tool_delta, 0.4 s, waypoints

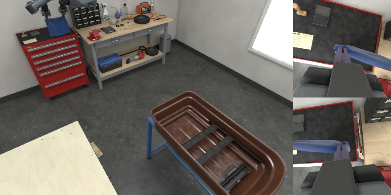R -1063 847 2480, -36 83 42, 76 0 65, 4. L -1236 849 2383, -32 85 42, 79 0 61, 3. Base. Camera 2049, 0 68 74, 100 0 0

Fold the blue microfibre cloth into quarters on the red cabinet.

R520513587494507509499 L523509586500507500497 B500500500
